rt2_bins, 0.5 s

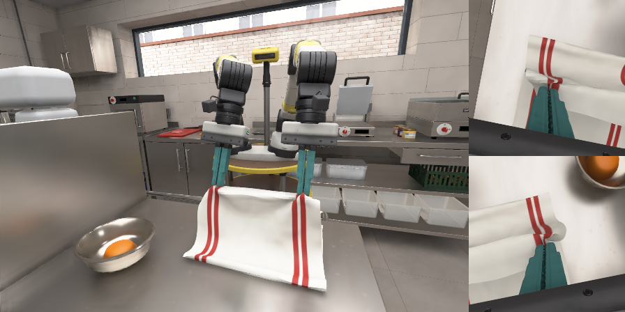R 783 51 1028, 27 -12 -96, -4 -99 11, 2. L 791 257 1030, 27 -4 -96, -4 -100 4, 2. Camera 1265 266 1232, -91 -32 -26, -32 95 -4

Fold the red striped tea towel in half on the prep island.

0 86 127 78 74 165 112 255 86 126 79 106 166 123 255
